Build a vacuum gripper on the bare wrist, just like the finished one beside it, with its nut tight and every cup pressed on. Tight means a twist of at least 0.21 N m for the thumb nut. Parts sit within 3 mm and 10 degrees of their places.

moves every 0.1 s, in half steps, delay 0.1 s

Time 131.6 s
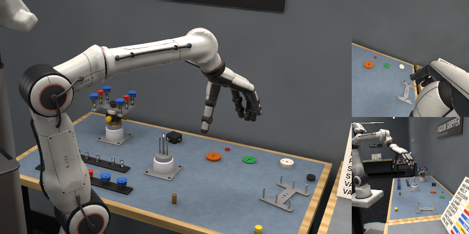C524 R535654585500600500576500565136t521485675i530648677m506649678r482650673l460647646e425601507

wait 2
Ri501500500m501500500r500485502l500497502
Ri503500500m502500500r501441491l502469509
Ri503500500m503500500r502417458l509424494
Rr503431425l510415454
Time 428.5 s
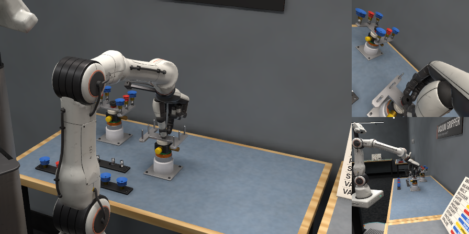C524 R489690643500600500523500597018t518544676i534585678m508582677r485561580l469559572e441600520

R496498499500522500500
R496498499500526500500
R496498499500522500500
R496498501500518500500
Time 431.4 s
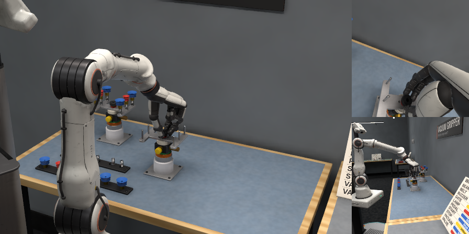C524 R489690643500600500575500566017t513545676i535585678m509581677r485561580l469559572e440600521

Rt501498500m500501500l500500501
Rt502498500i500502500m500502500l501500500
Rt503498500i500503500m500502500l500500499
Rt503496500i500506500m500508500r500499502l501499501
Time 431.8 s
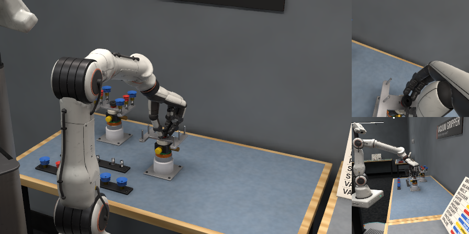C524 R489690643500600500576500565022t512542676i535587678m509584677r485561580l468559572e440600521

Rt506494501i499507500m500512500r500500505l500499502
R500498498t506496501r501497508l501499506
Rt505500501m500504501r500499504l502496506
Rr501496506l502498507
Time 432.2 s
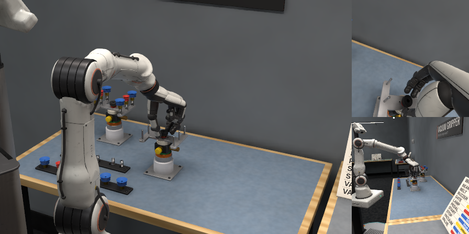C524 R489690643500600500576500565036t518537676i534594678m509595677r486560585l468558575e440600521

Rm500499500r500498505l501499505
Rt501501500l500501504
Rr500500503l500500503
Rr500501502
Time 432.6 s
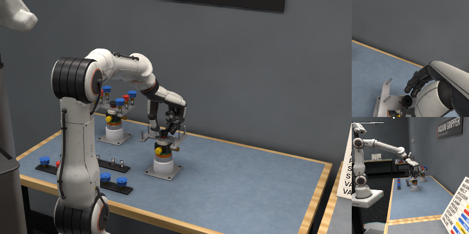C524 R489690643500600500576500565035t521538677i534594678m509594678r486556592l470556584e440600521

hold
R500490498
R499480496
R502466498
R502456498
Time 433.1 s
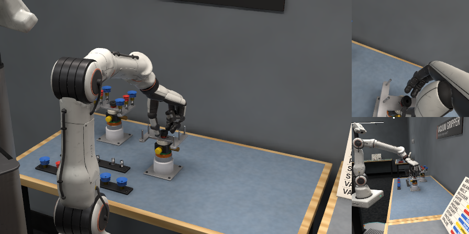C524 R489688643500600500576500565035t521538677i534594678m509594678r486557593l470556585e440600520

R494456499500496498500
R482462501497492496500
R468474502497484493500
R458488504496474489500
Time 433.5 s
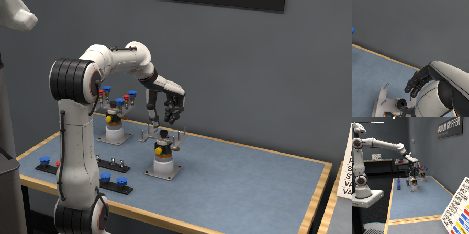C524 R486679644502600499573499568034t521538677i534594678m509594678r486557593l470556585e439600518

R450498505493470487500
R450502505493470487500
R448502504493470487500
R445502502496470489500
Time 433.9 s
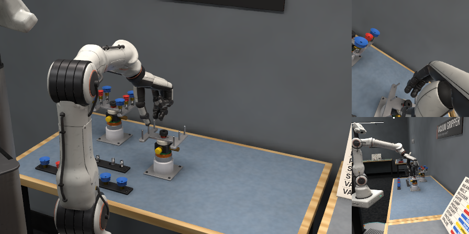C524 R476678645514599496556496583034t521538677i534594678m509594678r486557593l470556585e438600516

R443502501496470489500
R445502500493470487500
R445504502493470487500
R447506502494470489500
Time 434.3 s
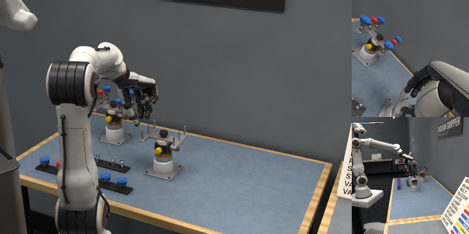C524 R466679646524597496538495592034t521538677i534594678m509594678r486557593l470556585e438600514

R447504502494470489500
R449502501494470489500
R449504499494470489500
R451506499496470489500
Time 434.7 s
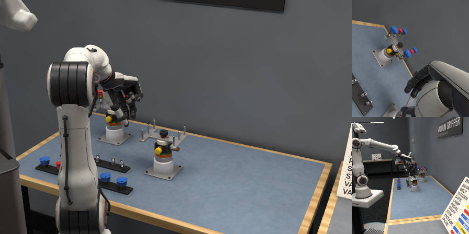C524 R453680647536593498512497599034t521538677i534594678m509594678r486557593l470556585e438600513

R459504500496476491500
R471502499497484494500
R486500499498492498500
R496500499
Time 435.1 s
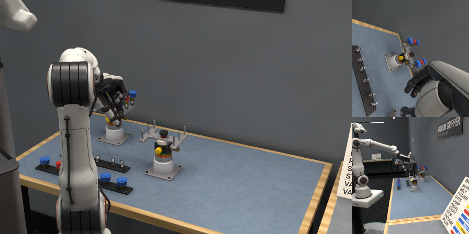C524 R445681647543590502496500600034t521538677i534594678m509594678r486557593l470556585e439600513

hold
R502500500500500502500
R502498498
hold
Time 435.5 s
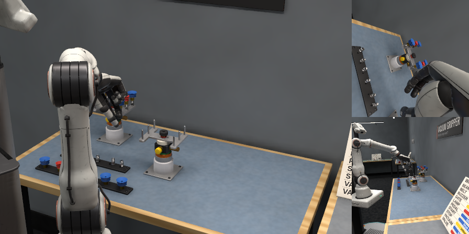C524 R445681647542591501496500600034t521538677i534594678m509594678r486557593l470556585e439600513

R502498498
Rt500495501i499508502m500495497
Rt500478503i497526504m499477480
Rt500465502i494537502m499471457
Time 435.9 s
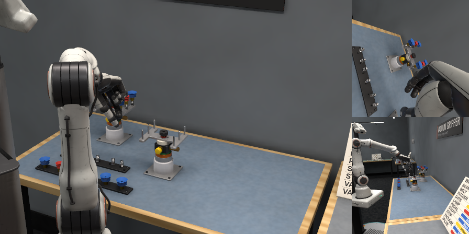C524 R445681647542591502496500600043t521531678i533605681m508585671r486557593l470556585e439600513

Rt500455497i490541496m500476442
Rt500467496m501490457
Ri494515496m501500476
Rm501501490
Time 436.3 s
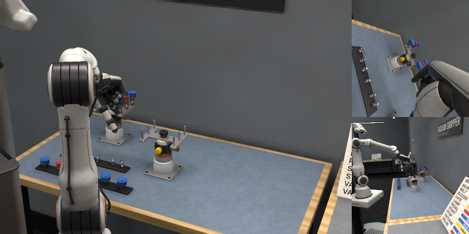C524 R445681647542591502496500600097t521486676i522647677m508562611r486557593l470556585e439600513

hold
hold
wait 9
R502506498t500503501i500497501
R504514497t500507501i500491502
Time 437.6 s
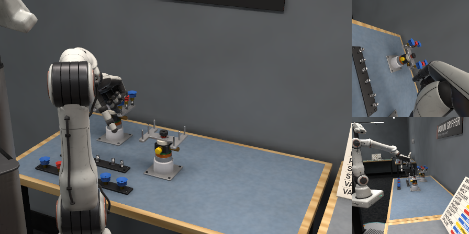C524 R445681647542591502496500600099t521485675i521649676m509562606r486557593l470556585e439600513

R504524499t500508501i500490502
R504530499t500508501i500491501
R504532499t500510500i500495500
R502532500t500507500i500494500
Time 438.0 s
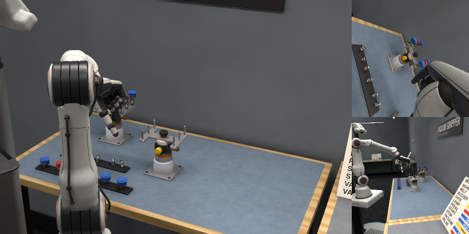C524 R446686647542591501496500600085t521494677i521638678m509562606r486557593l470556585e438600514

R502534498t500509500i500491500
R502534498t500511500i500489500
R504532499t500511500i500489500
R504532499t500510500i500489500
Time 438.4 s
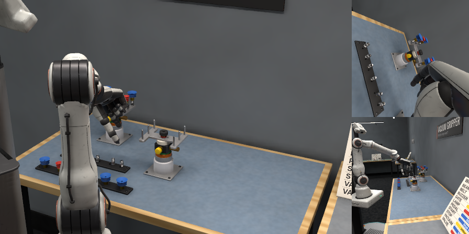C524 R446693648542591501496500600068t521506677i521627678m509562606r486557593l470556585e438600516

R504532499t500509500i500489500
R504530497t500509500i500489500
R506530497t500509500i500488500
R507532497t500509500i500488500
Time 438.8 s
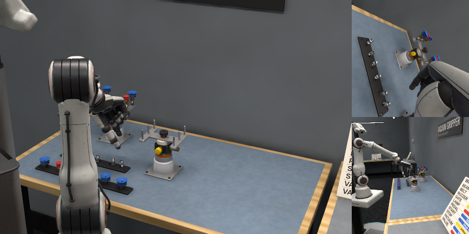C524 R447701648542591501496501600048t521518677i521612678m509562606r486557593l470556585e438600519

R507540497t500510500i500489500
R507548497t500510500
R510550498t501511500i500494500
R512548498t501511500i500494500
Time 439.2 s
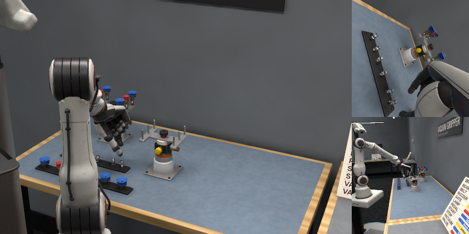C524 R448711647542591501496501600027t521532677i522598678m509562606r486557593l470556585e437600524

R507536497t500505500i500494500
R504524497t500505500
R502512498t500503499i500495499m500500499
Rt501509498i501490498m500500496r500500497l501500497
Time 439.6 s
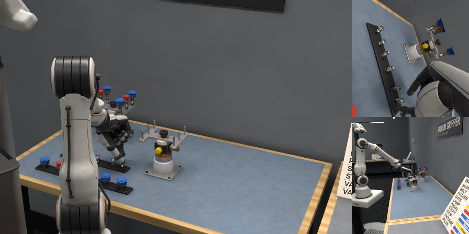C524 R450719647542591501496500600016t522540677i522592679m509562606r486557593l470556585e437601528

Rt500501500i499500500m499500500r500500501l501500500
Rr500500501l500500501
Ri499505501m500500502
hold
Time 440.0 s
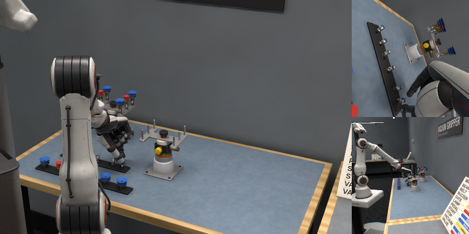C524 R450719647542591501496500600011t522543677i522589678m509562605r486557593l470556584e437601528

R502498500
hold
R502498500
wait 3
R500506498
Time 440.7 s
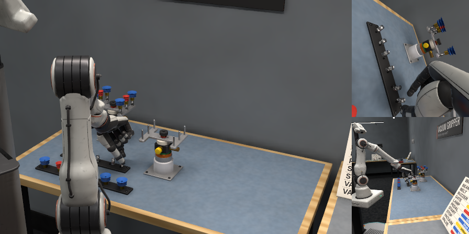C524 R450719647542591502496500600013t522542677i522591678m509562606r486557594l470556585e437601528

R498516498
R498520498
R498516498
R498508498
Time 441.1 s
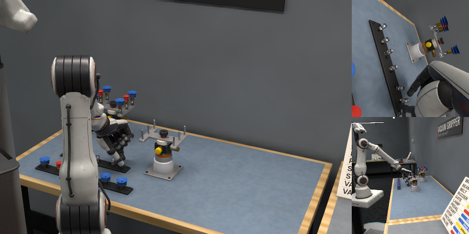C524 R449722648542591501496500600013t522542677i522591678m509562606r486557594l470556585e437601530

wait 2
R502498498
Rt499504500i500497500
Rt500506500i501494500
Rt500506500
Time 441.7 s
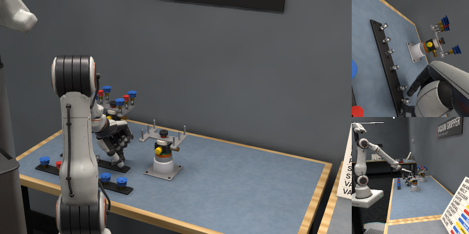C524 R449723647542591502496500600010t521544677i522589678m509562605r486557594l470556585e437601530

Rt500506500i501494500
Rt499505500i500494500
Rt500505500i500494500
Rt500501500i500498500
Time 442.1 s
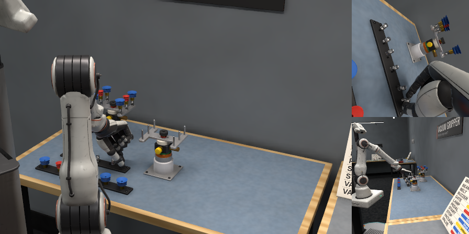C524 R449723647542591502496500600001t521550677i523583679m509562605r486557594l470556585e437601530

Rt501504498i501496498m500500499r500500499l501500499
Rt501507497i501493497m500499495r500500496l501500496
hold
Rt500507498m500500495r500500496l501500496
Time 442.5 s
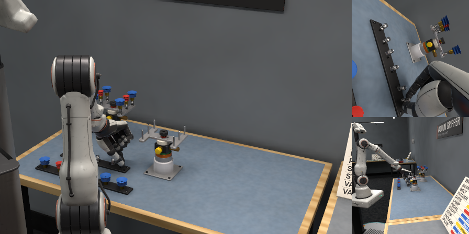C524 R449723647542591502496500600000t522551676i523581678m509562602r486557591l470556582e437601530

Rm500500495r500500496l501501496
Rr500500496
Rm500500496r500501496l500501497
Rm500500496r500501496l500501497
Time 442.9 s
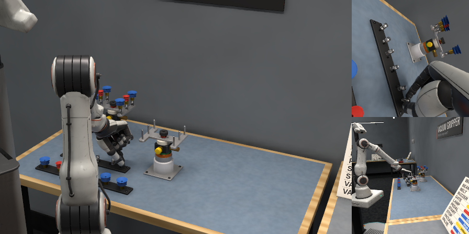C524 R449723647542591502496500600000t521552676i523581678m509562597r486557586l471557578e437601530

hold
Rm500501497r499502498l500501498
hold
R500492498
R499484496
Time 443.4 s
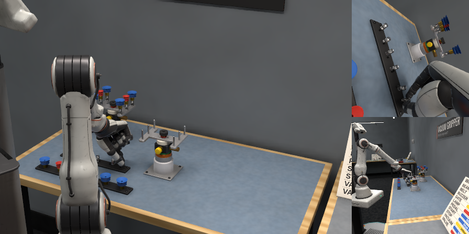C524 R449723647542591501496500600000t521552676i523581678m509563593r486559582l470558575e437601530

R500476498m500500499r500501499
R502468500
R502454500
R502436500
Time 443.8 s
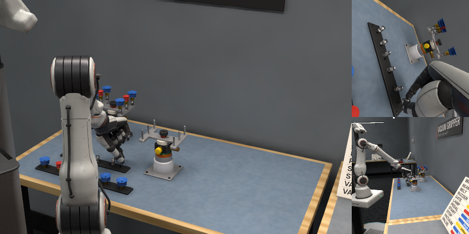C524 R449717647542591502496500600000t521552676i523581678m509563592r486560582l470558574e437601526

R500418498
R497408496
R496400499
R496394501
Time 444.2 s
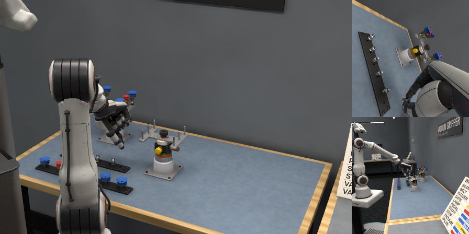C524 R449699647542591502496500600000t521552676i523581678m509563592r486560582l470558574e438600516

R502398498
R513404493
R543428480498494500500
R571452466498486500500
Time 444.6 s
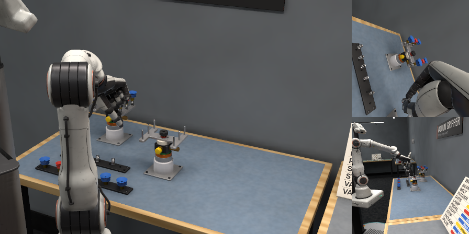C524 R449680647542591502496500600000t521552676i523581678m509563592r486560582l470558574e439600511

R588478457500482500500
R586496461500484500500
R558514475500490500500
R526524489
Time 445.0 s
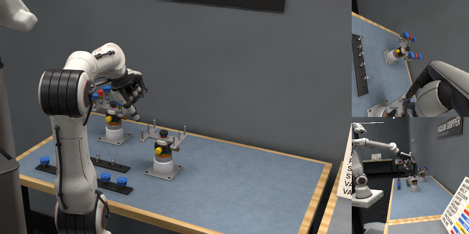C524 R468674639541591507483500599000t521552676i523581678m509563592r486560582l470558574e436601501

R507524497
R502518498
R500506498500500498500
R502500498
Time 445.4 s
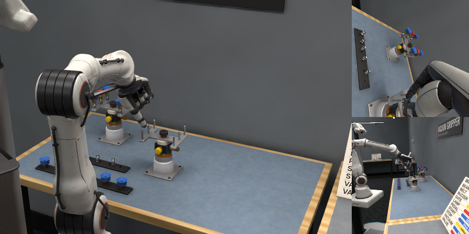C524 R469679638541591507482500598000t521552676i523581678m509563592r486560582l470558574e436601501

hold
hold
R500502498503500504500
R502504498507500507500
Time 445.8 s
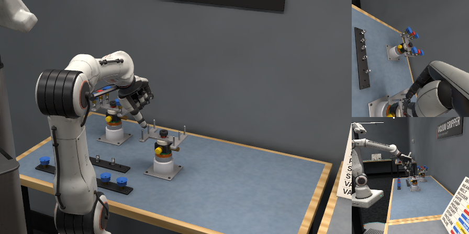C524 R469679638541591508482500598000t521552676i523581678m509563592r486560582l470558574e436601501

R504504497509500506500
R504504497509500506500
R504502497
hold
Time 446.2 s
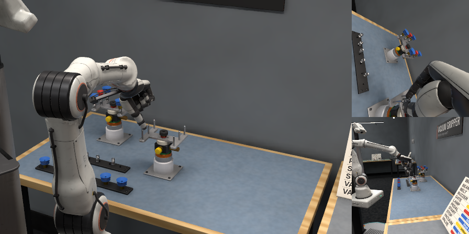C524 R470681638537592513482493598000t521552676i523581678m509563592r486560582l470558574e435601499

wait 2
R500500500
R500504500
R500506498
R500508498
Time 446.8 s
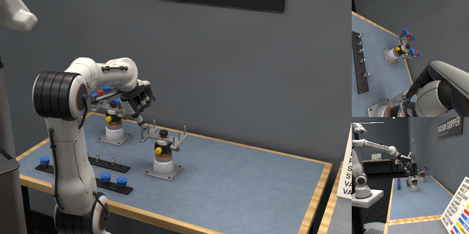C524 R470681639537592513482493598000t521552676i523581678m509563592r486560582l470558574e435601499

R502508498
R502508498
R502506498
R502506498
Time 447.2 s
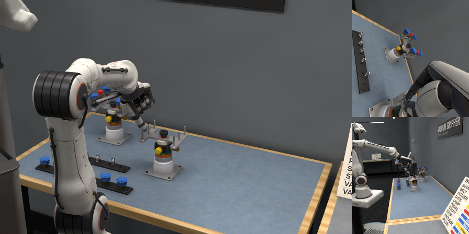C524 R470683638537592513482493598000t521554676i523578677m509563592r486560581l470558574e435601500

hold
hold
hold
R500502498t501503499
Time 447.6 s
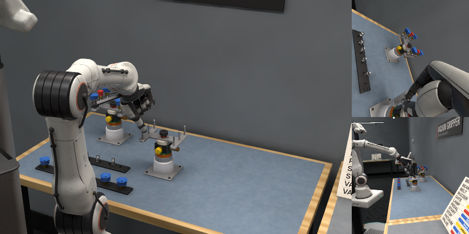C524 R470684638537592513482493598000t521554676i523578677m509563592r486560581l470558574e435601500

R500506498t500502500i500497500m500500501r500500501l500500501
R500510498i500498500m500500503r500499502l500499502
R502514498t500502500m499499503r500499503
R502516500t501504499m499499503r500499503l501499502
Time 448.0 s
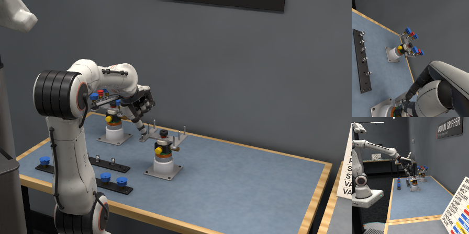C524 R470686638537592513482493598000t521553676i523578678m510563595r486559584l469558576e435601500

R502518498t500502500m499499502l501499502
R500520498i500499500m499499510r500498509l501498508
R500518498t500504500i500496500
R502516498t500505500
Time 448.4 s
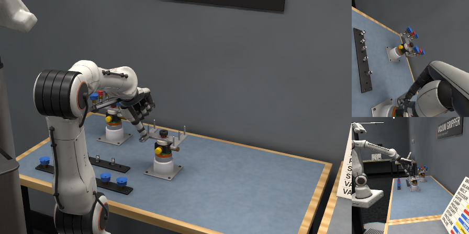C524 R469687638537592514482493598000t520553677i523579679m509562604r486557592l469555583e435601501

R502514498t501506500
Rt501503499i500497499
Rt502505499i501495499m500500497r499501498l501501498
Rm500499496r499501497l501501497
